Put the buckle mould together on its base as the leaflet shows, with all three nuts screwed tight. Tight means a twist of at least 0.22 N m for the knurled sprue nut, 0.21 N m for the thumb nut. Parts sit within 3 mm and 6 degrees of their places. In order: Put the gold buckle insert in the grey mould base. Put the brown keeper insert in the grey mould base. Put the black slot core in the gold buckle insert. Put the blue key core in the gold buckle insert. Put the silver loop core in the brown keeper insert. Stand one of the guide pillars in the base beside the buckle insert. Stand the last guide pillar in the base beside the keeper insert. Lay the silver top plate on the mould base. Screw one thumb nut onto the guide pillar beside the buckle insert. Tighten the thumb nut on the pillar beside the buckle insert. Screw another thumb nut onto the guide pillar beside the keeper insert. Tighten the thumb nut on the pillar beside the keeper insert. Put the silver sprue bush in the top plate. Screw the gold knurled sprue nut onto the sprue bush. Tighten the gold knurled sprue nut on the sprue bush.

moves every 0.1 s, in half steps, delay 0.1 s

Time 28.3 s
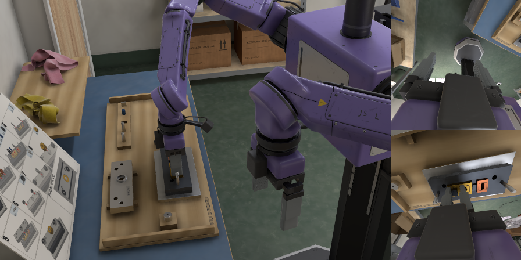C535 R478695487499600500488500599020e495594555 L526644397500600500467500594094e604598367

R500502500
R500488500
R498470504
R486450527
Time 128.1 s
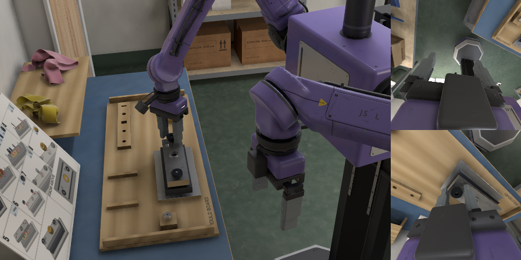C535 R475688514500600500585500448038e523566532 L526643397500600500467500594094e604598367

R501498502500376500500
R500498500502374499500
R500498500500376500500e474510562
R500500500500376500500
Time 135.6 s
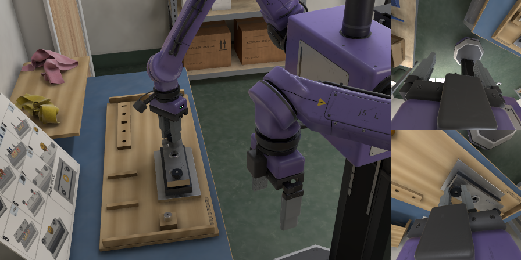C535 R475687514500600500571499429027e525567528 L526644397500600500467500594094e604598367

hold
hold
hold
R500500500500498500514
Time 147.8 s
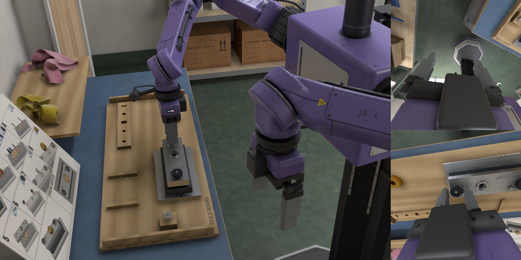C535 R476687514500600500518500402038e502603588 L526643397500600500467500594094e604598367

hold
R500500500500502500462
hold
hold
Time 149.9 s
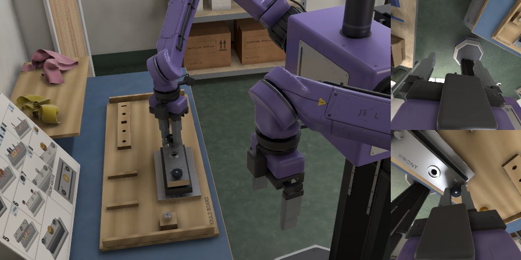C535 R475688513500600500419500559027e507582573 L526643397500600500467500594094e604598367

R500498500500622500500
R500498500500622500500
R500498500500622500500e524464442
R500498500500622500500
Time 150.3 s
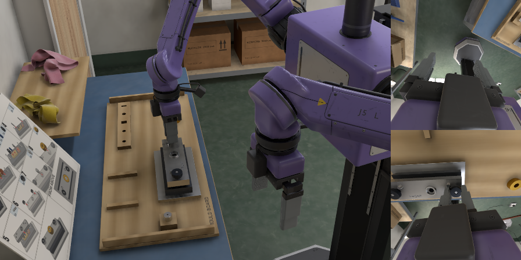C535 R475688514500600500485500599027e511575563 L526643397500600500467500594094e604598367

R500498500500622500500
R500498500500622500500e525474437
R502498499503622501500
R502498499503622501500e525484439
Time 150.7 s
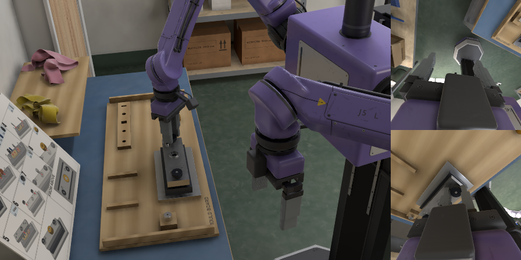C535 R475688514501600499559500581027e515569552 L526643397500600500467500594094e604598367

R502498499503622501500
R501498497500622500500
R501498497500622500500
R501498497500622500500
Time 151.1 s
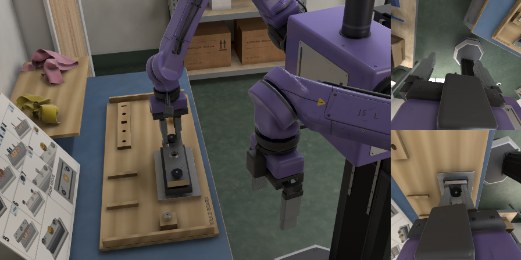C535 R475688514500600500599500515027e520567541 L526643397500600500467500594094e604598367

R499500498500622500500e523500445
R499500498502622499500
R499500498502614499500e527506436
R499500498500578500500
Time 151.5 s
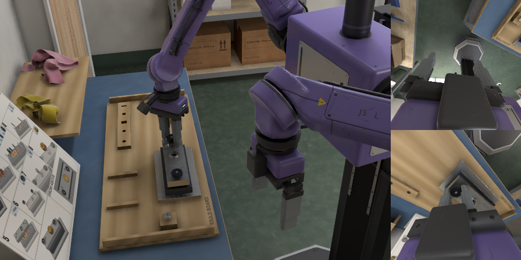C535 R476688514500600500581499441027e524566530 L526643397500600500467500594094e604598367

R499500498501536502500
hold
hold
hold
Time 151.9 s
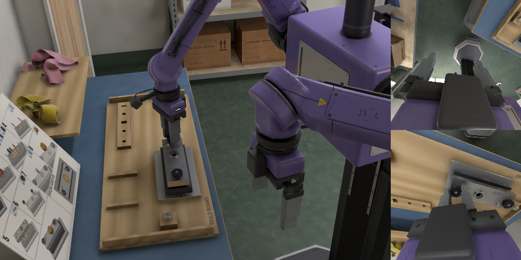C535 R476688514500600500555500417027e527567524 L526643397500600500467500594094e604598367

R499500498500498500514
R499500498500498500511
R500500500
hold
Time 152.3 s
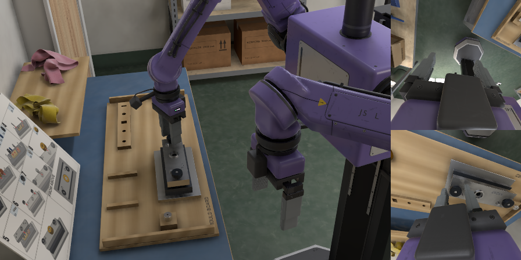C535 R475688513500600500555499417039e527567524 L526644397500600500467500594094e604598367

R501500502501474502500
R501498502501430502500
R500498500500392500500
R500498500500376500500
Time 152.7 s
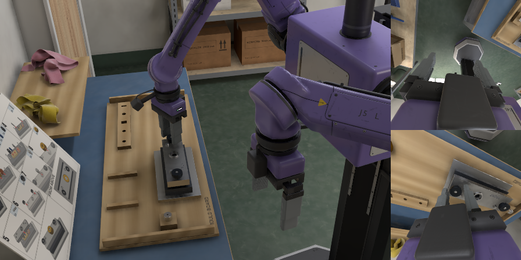C535 R475688514500600500569500427038e526567526 L526643397500600500467500594094e604598367

R500500500500372500500
R500498500500370500500e474500562
R500498500500370500500
R500498500500370500500
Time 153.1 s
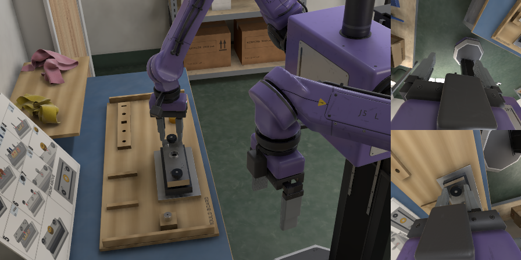C535 R475687514500600500600500500038e522566536 L526643397500600500467500594094e604598367

R500500500500372500500e473512564
R500500500500372500500
R500500500500372500500
R500500500500370500500e472524567
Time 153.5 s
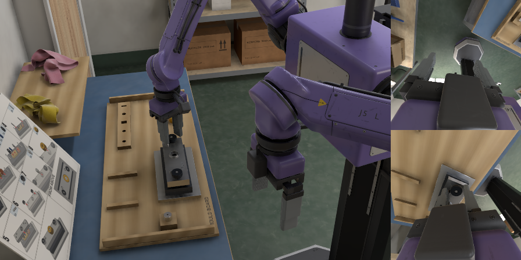C535 R475687513500600500568500574038e517568548 L526644397500600500467500594094e604598367

R500500500500370500500
R500500500500370500500
R500500500500372500500e474538566
R500500500500372500500
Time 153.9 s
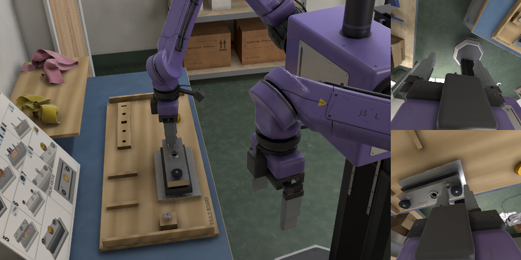C535 R475687513500600500491500600038e512573560 L526643397500600500467500594094e604598367

R500500500500372500500
R500500500500370500500e479546556
R500500500500370500500
R500500500500370500500e483550550
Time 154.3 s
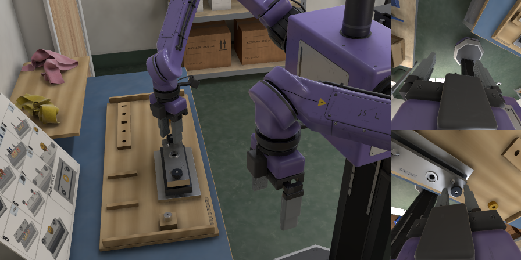C535 R475687513500600500420500560038e508580571 L526643397500600500467500594094e604598367

R500500500500372500500
R501500502500372500500
R500500500500370500500e490542534
R500500500500370500500
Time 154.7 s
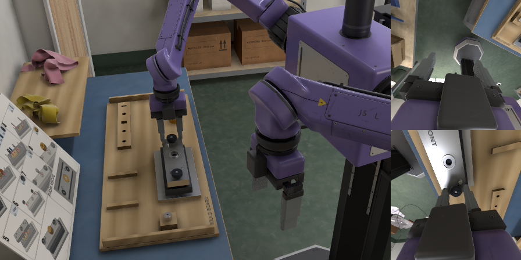C535 R475687513501600500402501482038e505589579 L526643397500600500467500594094e604598367

R500500500498370501500e491544528
R500500500498370501500
R500502500500370500500e493540523
R501502502500370500500
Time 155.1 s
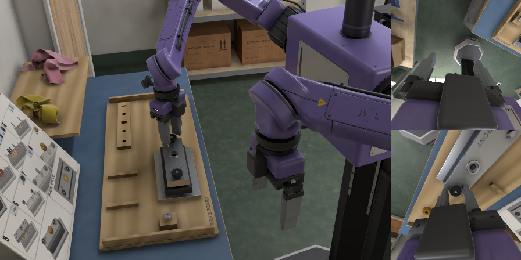C535 R475687513500600500447500415038e503597584 L526643397500600500467500594094e604598367

R501502502500396500500
R501500502500440500500
hold
hold
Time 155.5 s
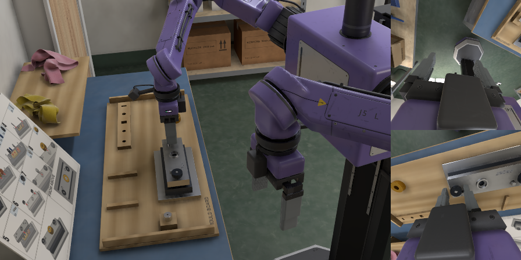C535 R475687514500600500510500401038e503602587 L526643397500600500467500594094e604598367

hold
R500500500500500500462
hold
R500500500
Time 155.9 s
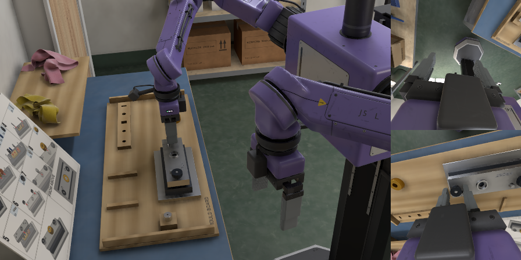C535 R476687514500600500512500401027e503602587 L526643397500600500467500594094e604598367

hold
R500500500500508500500
R499500498500546500500
R499500498500588500500e501482490
R499500498500616500500
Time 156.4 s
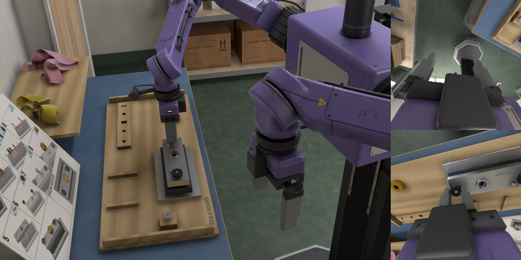C535 R476687514500600500504500400027e503601586 L526643397500600500467500594094e604598367

R501500497500624500500
R500500496500626500500e506464478
R500500496501628502500
R498500497500628500500e508462474
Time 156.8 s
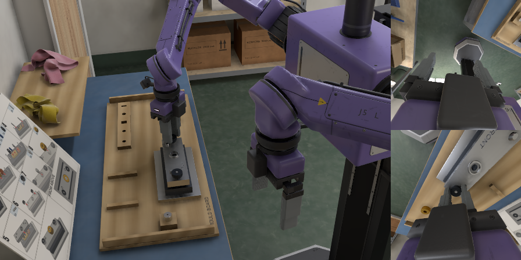C535 R476687514500600500434500425027e503595583 L526643397500600500467500594094e604598367

R499500498500628500500
R499500498500626500500e511460468
R499500498500626500500
R499500498500626500500e514456460
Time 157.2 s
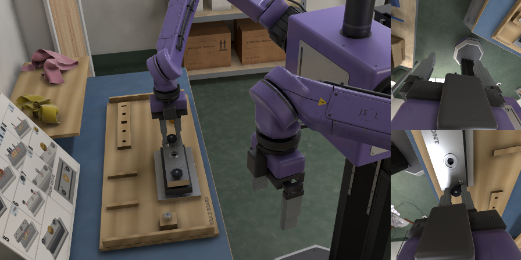C535 R475687513500600500400500497027e505588578 L526643397500600500467500594094e604598367

R499500498500628500500
R499500498500628500500e517456450
R499500498500628500500
R499500498500626500500e522460443
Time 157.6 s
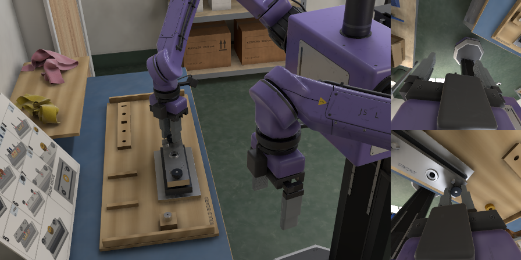C535 R475687513500600500429500570027e508580570 L526643397500600500467500594094e604598367

R499498498500626500500
R499498498500628500500e524466438
R499498498500628500500
R499498498500628500500
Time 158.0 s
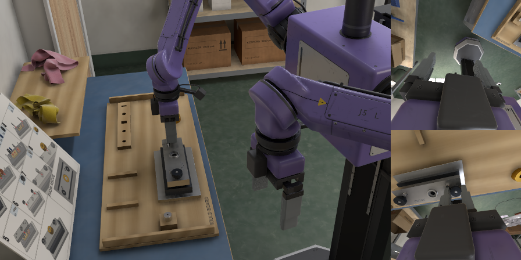C535 R475687514500600500501500600027e512572559 L526643397500600500467500594094e604598367

R499498498503628501500e527476431
R499498498503628501500
R501498497500630500500
R501498497500630500500
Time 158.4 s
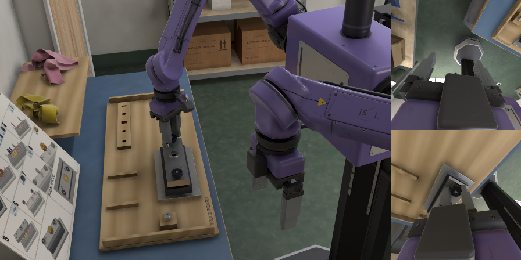C535 R475687514500600500573500568028e517568547 L526643397500600500467500594094e604598367

R499498498500628500500e526492441
R500500500500628500500
R498500501500628500500
R498500501500628500500
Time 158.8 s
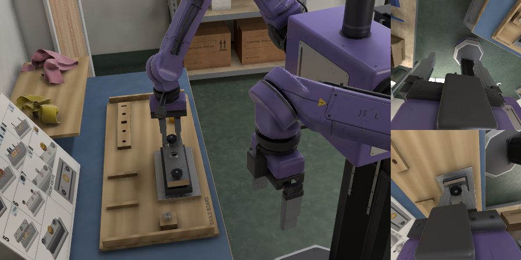C535 R475687513500600500600500494028e522566536 L526643397500600500467500594094e604598367

R500500500500620500500e523504447
R499500498501584502500
R500500500
hold
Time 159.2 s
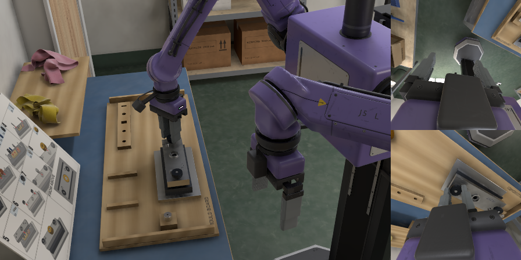C535 R475687513500600500571500429028e526567526 L526644397500600500467500594094e604598367

hold
R503500501500502500514
R503500501500502500513
hold
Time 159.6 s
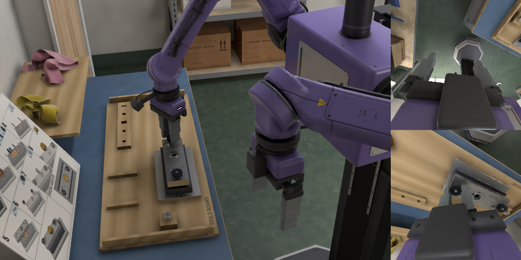C535 R475687513500600500567500426032e526567526 L526644397500600500467500594094e604598367

hold
R498498501500498500500
R498492501500486500500
R499484498500468500500
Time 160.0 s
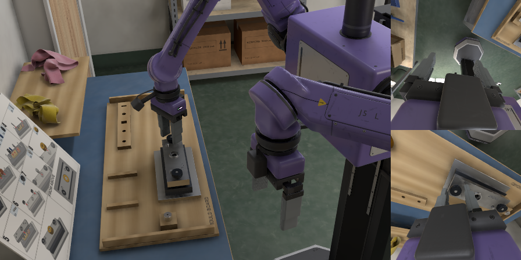C535 R475687514500600500567500426040e526567526 L526644397500600500467500594094e604598367

R501478495500446500500
R503476489500428500500
R504476479500410500500e496488541
R502476468500396500500
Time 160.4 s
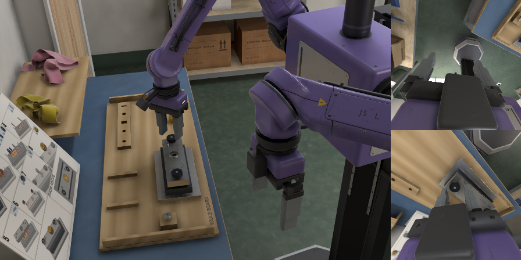C535 R475683512500600500589500455040e527565529 L526643397500600500467500594094e604598367

R504478456500388500500
R505480446500386500500
R508486438500386500500
R507490436500386500500e467514524
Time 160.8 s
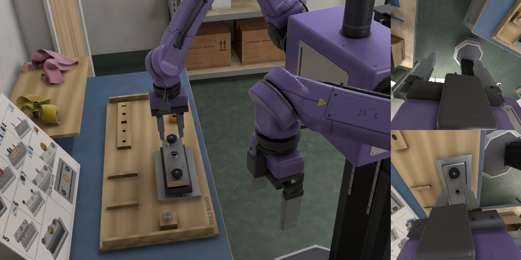C535 R476679504500600500597500524040e526564536 L526643397500600500467500594094e604598367

R507492436500386500500e462520522
R504494435499386498500e460524519
R507498436499386498500e458528511
R507502436500388500500e456532507
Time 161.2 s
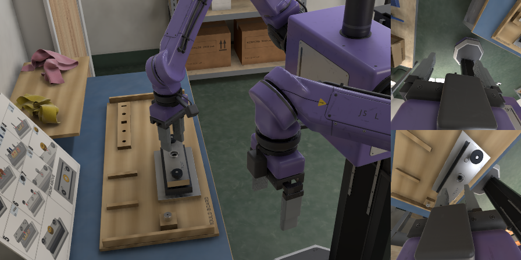C535 R477678492500600500556500583040e519567540 L526644397500600500467500594094e604598367

R506506439500392500500
R506510443500398500500
R506514450500412500500
R506516459497428499500
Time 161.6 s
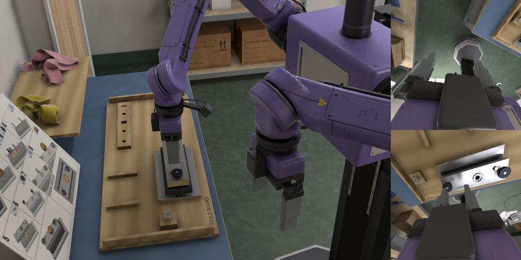C535 R479679481500600501490499600040e512573540 L526644397500600500467500594094e604598367

R506522471497450499500
R504524484498470501500
R503518494500486500500
hold
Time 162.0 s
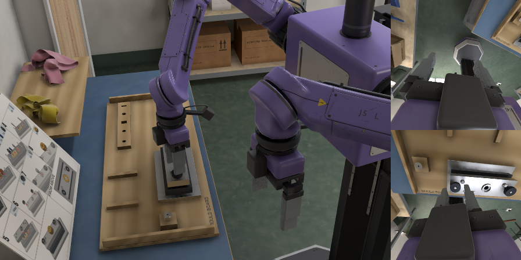C535 R479683475500600500461500592040e507578538 L526643397500600500467500594094e604598367

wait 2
R498504501
R497510499
R499516498
R500518500e492510498
